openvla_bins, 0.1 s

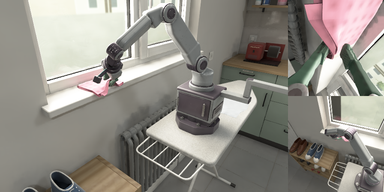R -157 -70 876, -26 39 88, -58 -79 18, 19. Camera 1490, 0 -90 -43

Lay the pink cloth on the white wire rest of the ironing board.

133 122 121 126 135 130 1
